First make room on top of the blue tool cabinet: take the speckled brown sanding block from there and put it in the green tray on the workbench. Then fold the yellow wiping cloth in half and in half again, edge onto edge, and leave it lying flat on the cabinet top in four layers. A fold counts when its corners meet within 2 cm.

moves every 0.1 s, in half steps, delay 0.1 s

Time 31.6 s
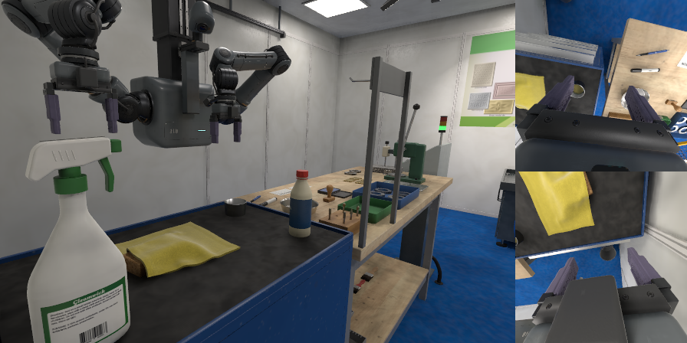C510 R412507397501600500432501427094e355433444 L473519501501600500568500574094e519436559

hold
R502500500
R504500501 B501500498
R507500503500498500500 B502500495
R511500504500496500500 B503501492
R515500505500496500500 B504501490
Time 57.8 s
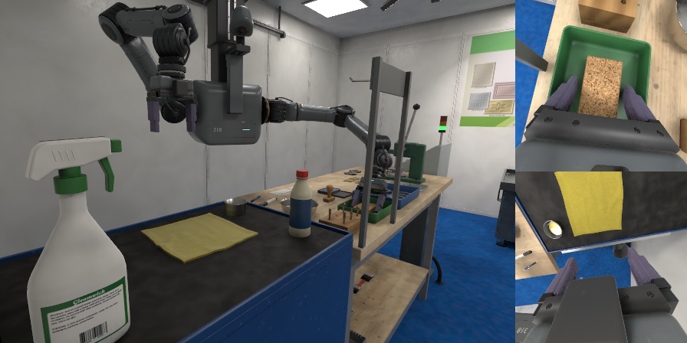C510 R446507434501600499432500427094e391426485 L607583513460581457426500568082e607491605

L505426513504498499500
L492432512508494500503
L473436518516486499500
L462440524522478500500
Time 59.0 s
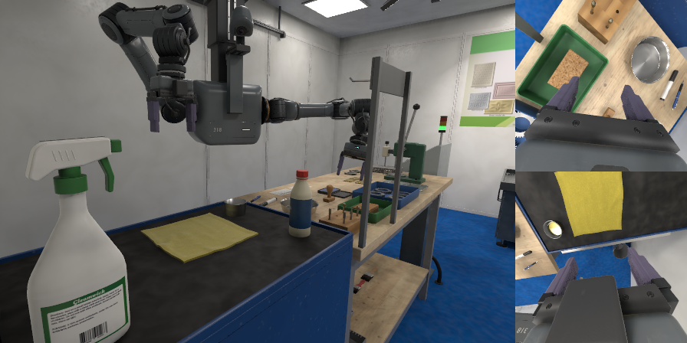C510 R446507434501600499432500427094e391426485 L592553522474592471405482526078e605484615

L474484501513472504500
L473482499513472504497
L473484497513472504507e502484479
L473486495513472504500
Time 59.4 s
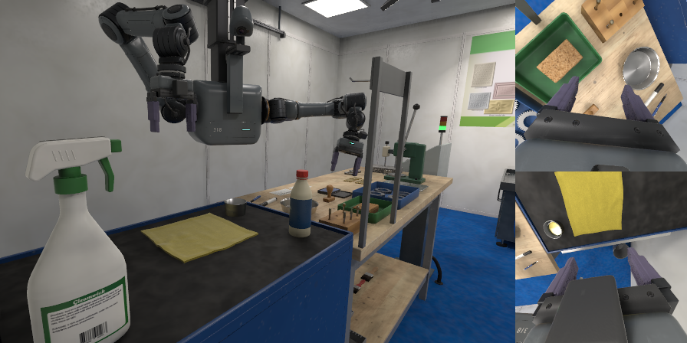C510 R446507434501600499432500427094e391426485 L586549522478594475403478504078e605482613

L474488493513470502500
L474490491513470502500
L472490491511470502500
L472490491511470502500e500482471
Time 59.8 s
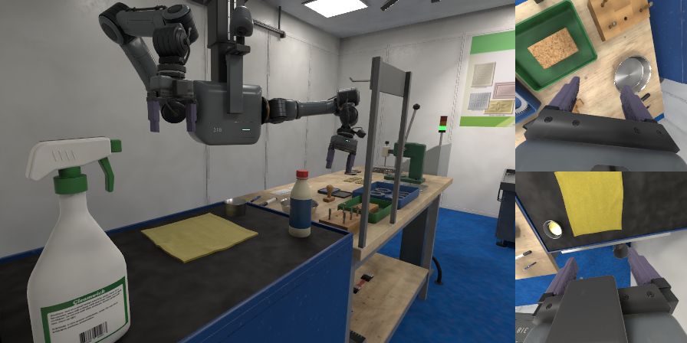C510 R446507434501600499432500427094e391426485 L580546521482596479405477479075e606479607

L471492489511470502500e500472469
L473492489511470502497
L473492487509470502507e496470468
L471494487509470502500e494464469
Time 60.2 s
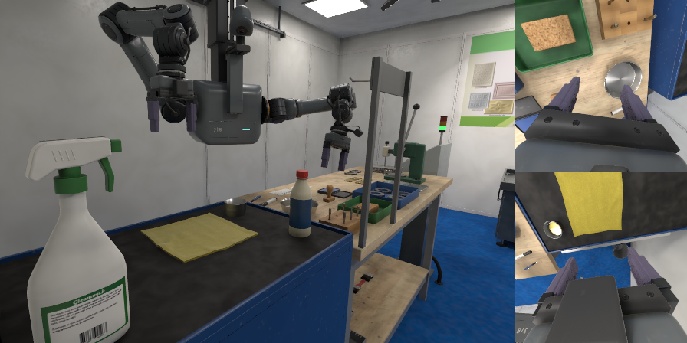C510 R446507434501600499432500427094e391426485 L573544518485597483413478456075e606474600

L471492487509470502500e491464467
L471494487509470502500e491468465
L473496487509470502500
L473496485508472500500
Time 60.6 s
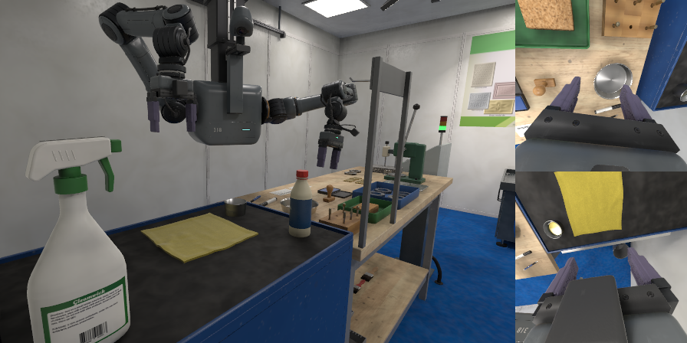C510 R446507434501600499432500427094e391426485 L567543515487598486425481436072e604467593

L473498485508472500500e489476464
L473496485506470501497e485468466
L473496485506470501507
L471496485506470501500
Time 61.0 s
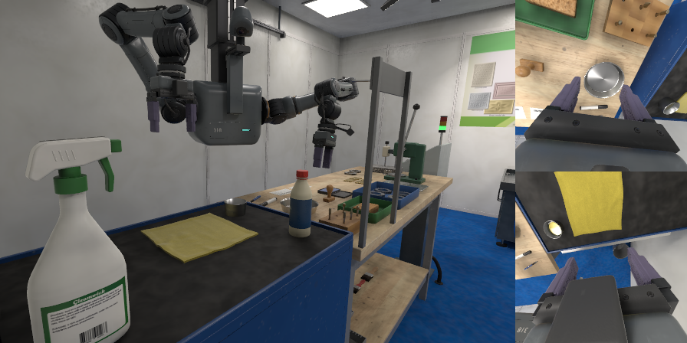C510 R446507434501600499432500427094e391426485 L561542512489599489442485420072e602462585

L470498483506470501500
L470498483506470501500
L470498483504470501500e485486464
L470498482504470501500
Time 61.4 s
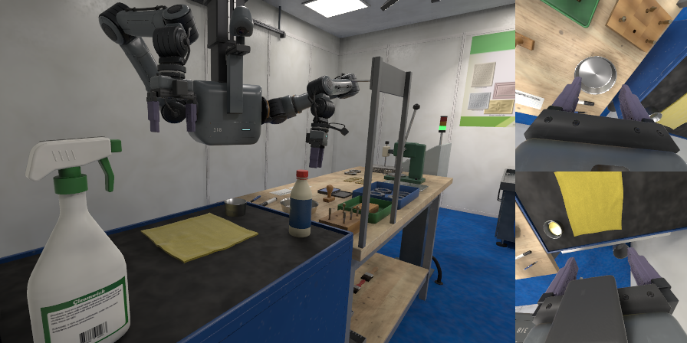C510 R446507434501600499432500427094e391426485 L554541508491599491462488408069e599459576

L472498481504470501503e480480463
L471498479504470499497e475472464
L471496479504470499500
L469498478504470499500
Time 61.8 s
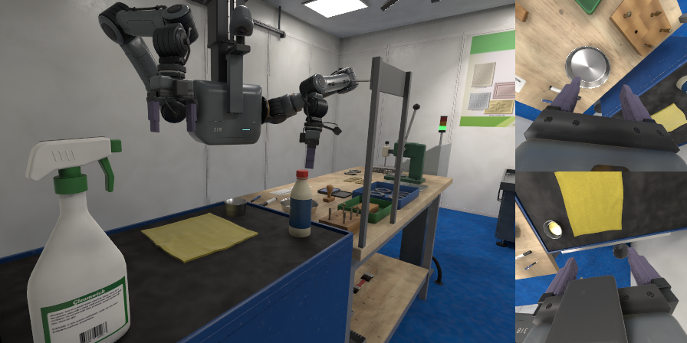C510 R446507434501600499432500427094e391426485 L547541504493599492484491402072e595454568

L469500476504470501500
L469500476504470501500
L469498478504470499500
L469498478502470498500e472492463
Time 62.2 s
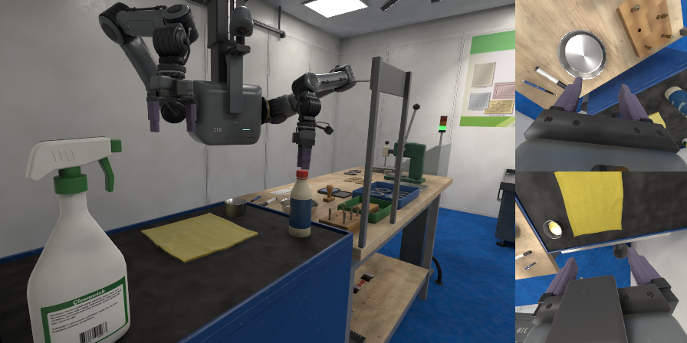C510 R446507434501600499432500427094e391426485 L540541498494600494508495400066e590453559

L469498476502468500500
L471498475504468499503e469486465
L470498473504470499500
L468496474502470500497
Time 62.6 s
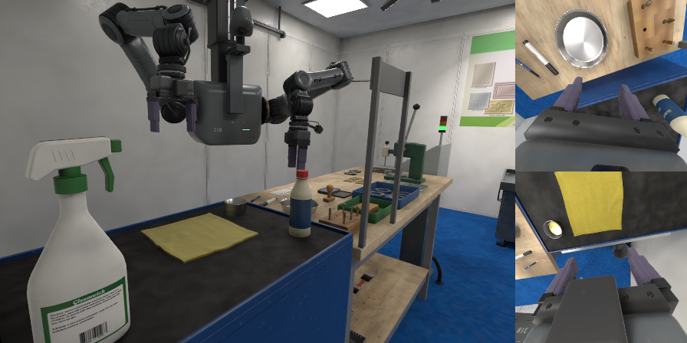C510 R446507434501600499432500427094e391426485 L534540493497600496531497405066e584452551

L466500474502468500500e463488467
L466500474504468497500e455478466
L468500472504468497500
L467500470502470500500
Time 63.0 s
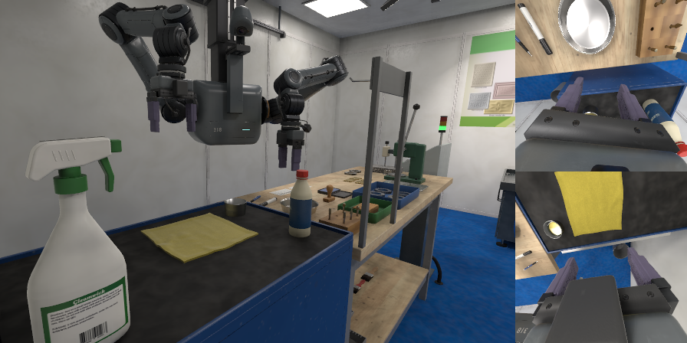C510 R446507434501600499432500427094e391426485 L526540487499600498553499415063e575449543

L467500470502470500500
L470500471504470499500e461502469
L480500482502482500500
L493498493500494500503
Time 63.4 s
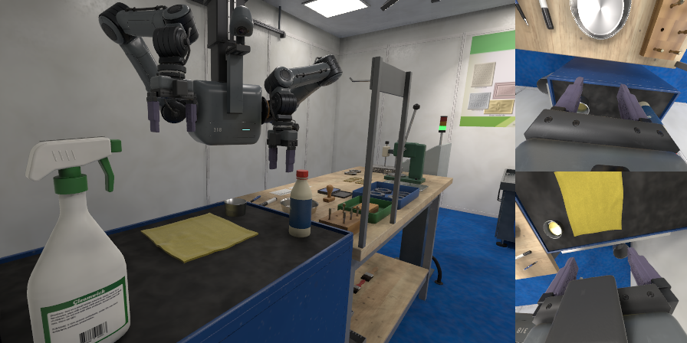C510 R446507434501600499432500427094e391426485 L520540480500600500570500429063e567450536

hold
hold
hold
L500500500500500500496
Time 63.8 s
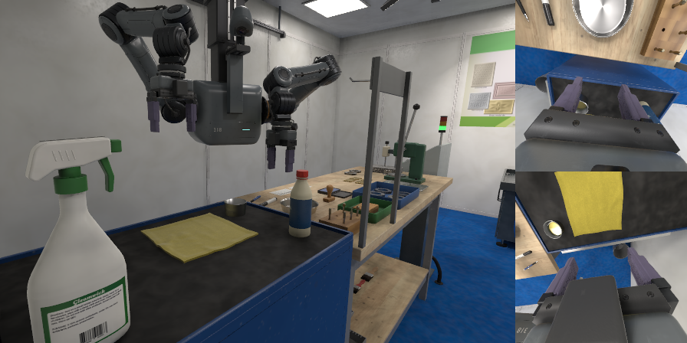C510 R446507434501600499432500427094e391426485 L519540480500600500571500430066e566450535

hold
hold
L500500500500500500506
R498500498
R491498498500500498500
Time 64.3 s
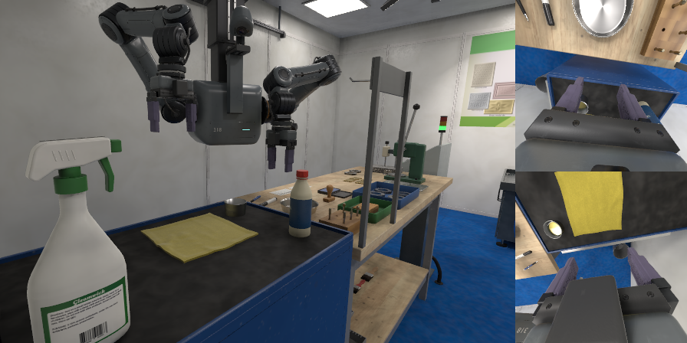C510 R446507434501600499432500427094e391426485 L519540480500600500571500430062e566450535

R487496496499498494500
R483496495498498492500
R478496492498498492500e469502510
R474494493500498490500
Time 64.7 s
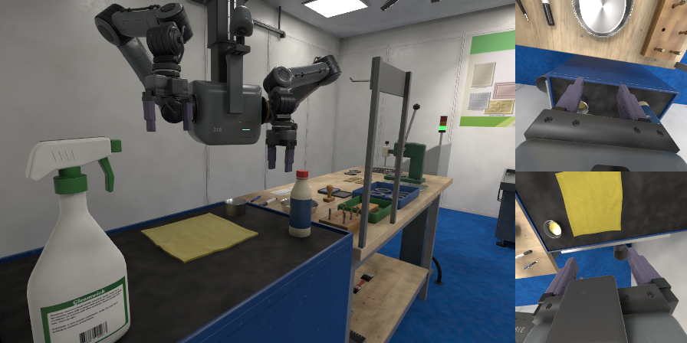C510 R444507433505600499433502426094e387427486 L519540480500600500571500430062e566450535

R470494494500496488500
R466498492497496486500e451514518 L500502500
R466500494497496484500
R467502496498494482500e441522522
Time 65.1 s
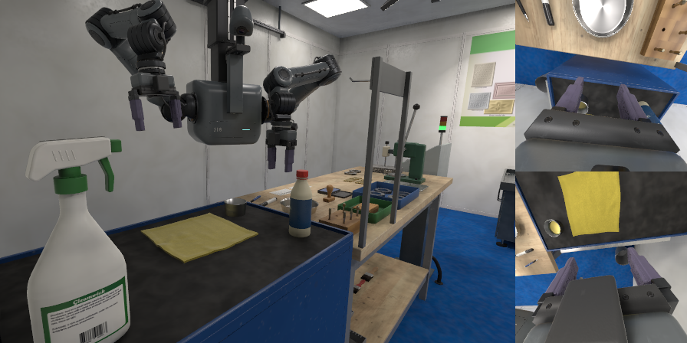C510 R437506431514599498435507425094e378429489 L519540480500600500571500430062e566450535

R467504496498492478500
R471508500497490476500e435536521
R476512503497488474500
R485514505495486473500e435552521
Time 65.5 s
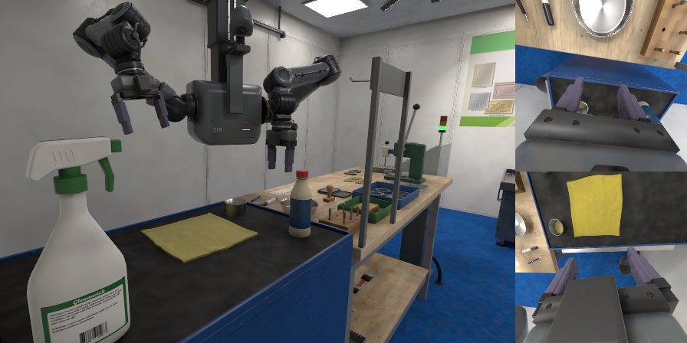C510 R430507431530596498441516421094e364436493 L519540480499600500571500430062e566450535

R494518509494484471500
R504520511493482467500e442568516
R517522515491480465500
R530520518491476463500e453586507
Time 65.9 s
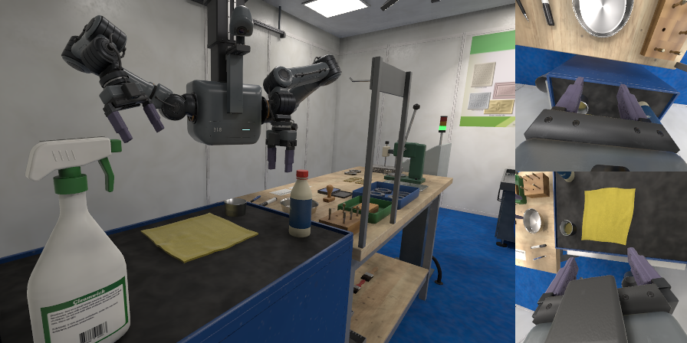C510 R428511432551586499456524413094e350449497 L519540480499600500571500430062e566450535

R543520520490476461500
R549520519491478463500e473594495
R546522515494482469500
R537528511499488474500e493580487
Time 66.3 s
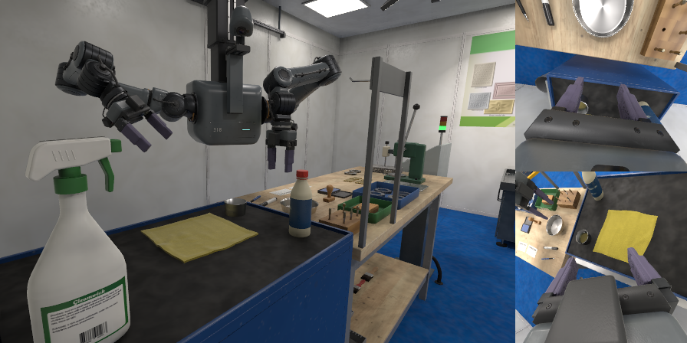C510 R437516436573569504480527406094e342469497 L519540480500600500571500430062e566450535

R534534506502492481500e500580482
R540538506503492485500e511572475
R543542512506490489500e518566470
R556534513502486489500e528554464
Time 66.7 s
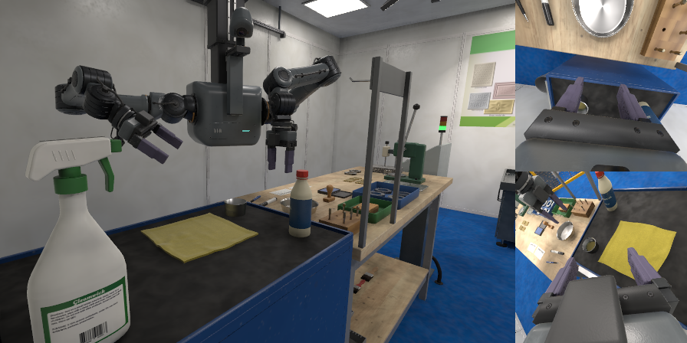C510 R445523439582556510492530405094e342486493 L519540480500600500571500430062e566450535

R571538519502482491500e538554454
R577534528501480496500e544546453
R576526532500478498500e548534452
R576524534498476498500e553522451
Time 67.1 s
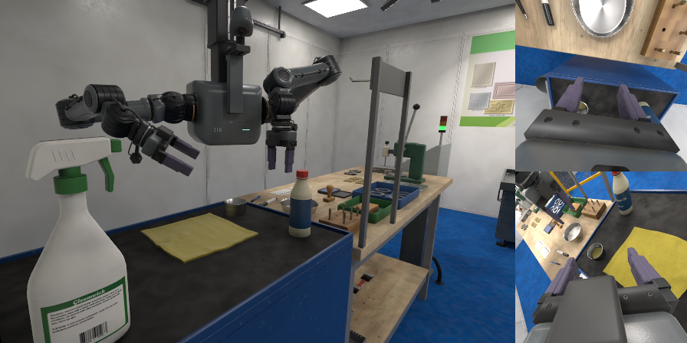C510 R459531443583551522506531405094e350497484 L520540480500600500571500430062e566450535

R577522538494474501500e559514449
R576522542491472504500e563502449
R572522543489472506500e566494450
R563518540488472511500e566482452
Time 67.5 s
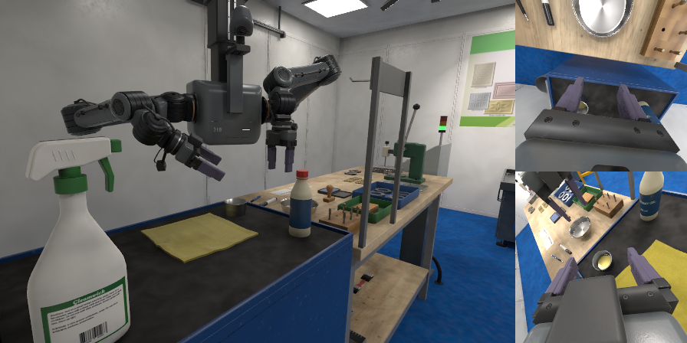C510 R476536451577552536525528407094e363500473 L519540480500600500571500430062e566450535

R554518538486472513500e569472456
R546518536482474514500e568466462
R540518529480474514500e567456466
R529522523479474516500e564452471
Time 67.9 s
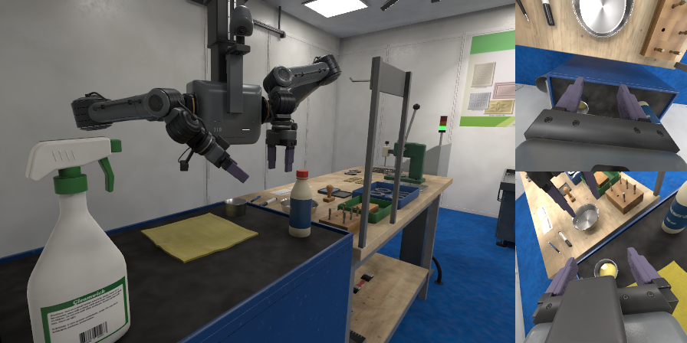C510 R489539459564563545542520411094e378495463 L519539480500600500571500430062e566449535

R520520517477476519500e560446476
R512516508477478519500e558440482
R504514497478482521500e555438489
R498512488476482521500e552436494
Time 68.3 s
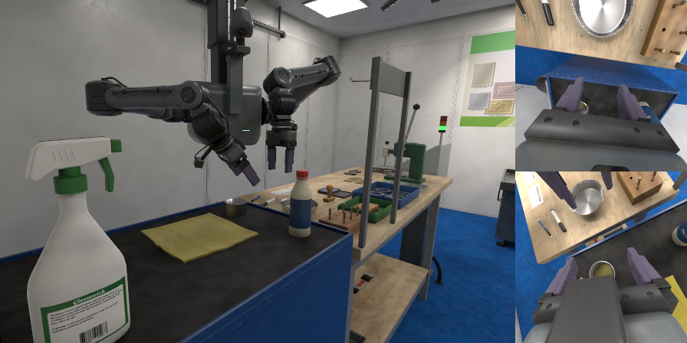C510 R494544463546578543556513418094e391484458 L519540480500600500571500430062e566450535

R489512486476484521500e547440499
R486504480475486519500e541438502
R484502473475488519500e540440506 L500500500
R481500467477490519500e536444509
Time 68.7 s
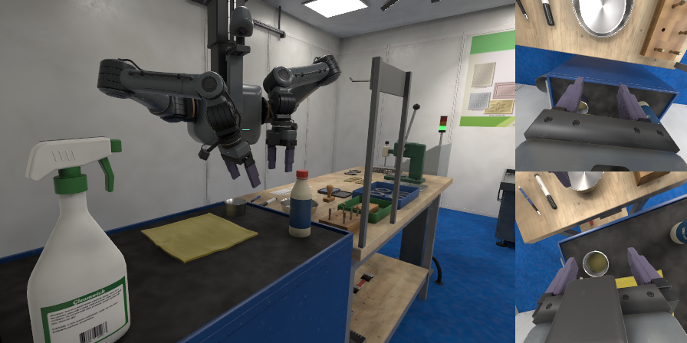C510 R492546459528590532564507423094e401470457 L519540480500600500571500430062e566449535

R479494467477492519500e531448512
R477490468479492516500e527450515
R477490468481494516500
R479488467482496514500e521460514
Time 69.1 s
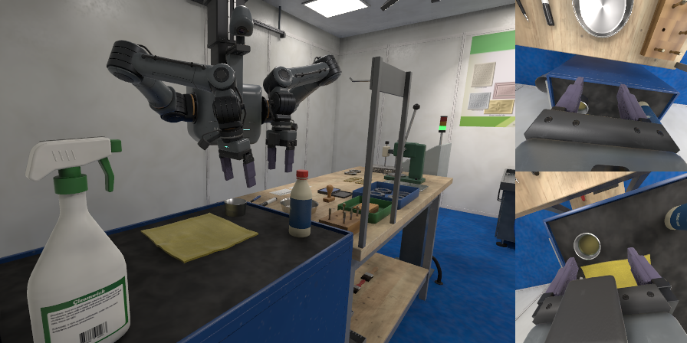C510 R487545452514597518568504427094e408458460 L519540480500600500571500430062e566450535

R480486469484496511500
R482486473488498511500e515468513
R484490479489498508500
R489490484491498506500
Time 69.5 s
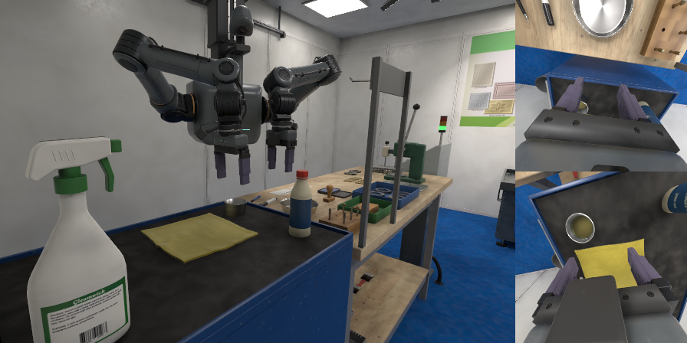C510 R483542445504600507570502428094e412451463 L519540480500600500571500430062e566450535

R491492487493500505500e508484509
R494496491
R497498496498500502500
hold
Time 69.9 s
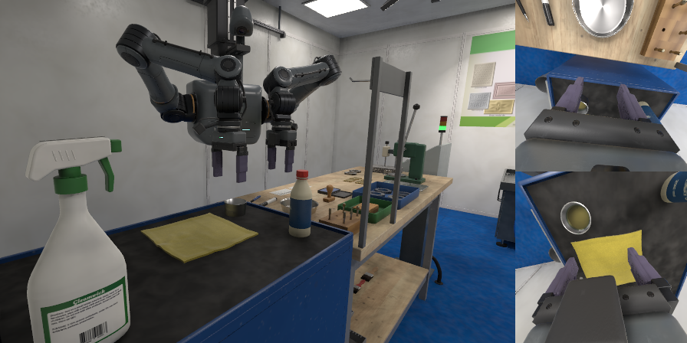C510 R481540442501600502570500429094e413448464 L520540480500600500571500430062e566450535

hold
hold
B502495500
B506484500
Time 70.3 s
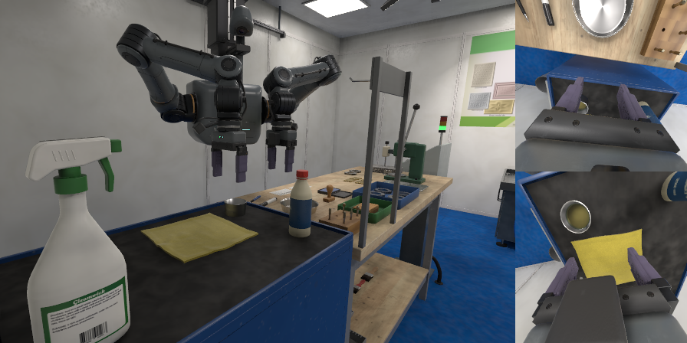C510 R481540442500600501570501429094e414447464 L519540480500600500571500430062e566450535

B510471500
B514459499
B517450499
B519445500
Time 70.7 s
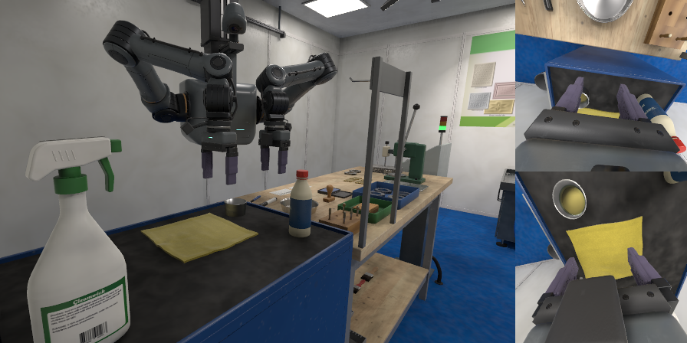C510 R473540434500600501570501429094e406447456 L511540471500600500571500430062e558450526

B520445500
B519447500
B517453500
B513462500
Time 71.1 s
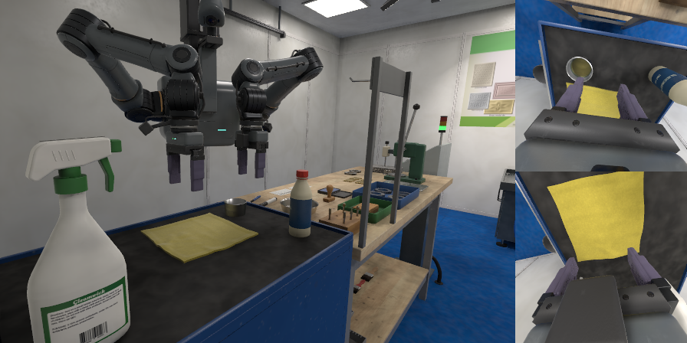C510 R455540414500600501570501429094e388448437 L494540452500600500571500430062e541450507

B509474499
B504489499
hold
hold
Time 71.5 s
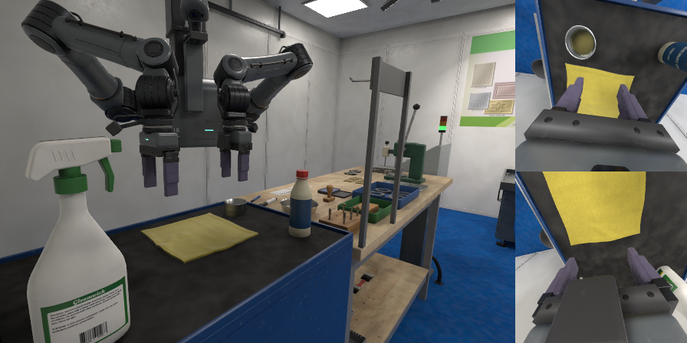C510 R445540405500600501570501429094e379448427 L484540442499600500571500430062e532450498

hold
hold
hold
hold
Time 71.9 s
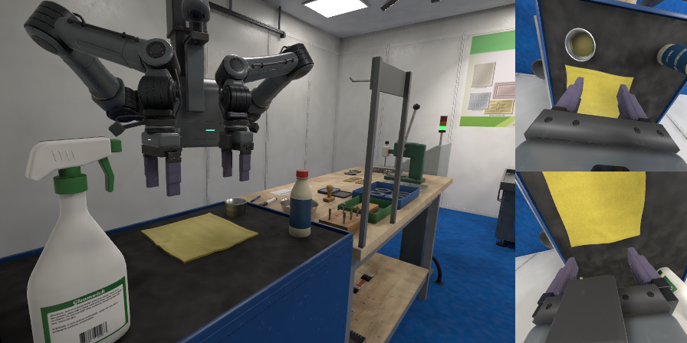C510 R446540406500600501570501429094e380448428 L485540443500600500571500430062e532450498

hold
R502516500500500500495 L495516495
R506532499500500500487 L490532490500500500503
R506544501 L487544488
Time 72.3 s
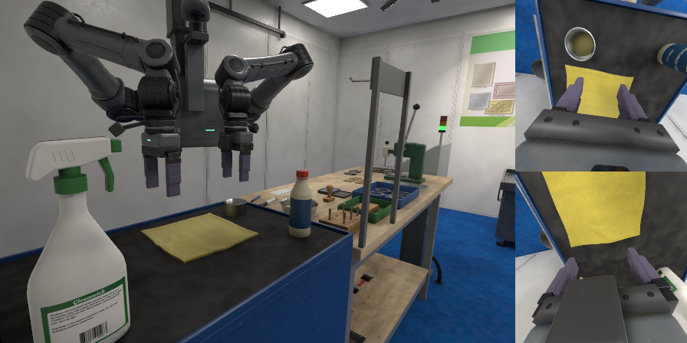C510 R447541406500600501570501429094e380448427 L485541443500600500571500430062e532450497

R504548501500500500479 L487548488
R506552499 L485552485500500500497
R508552498500500500487 L482554483500500500495
R508552498 L484552483
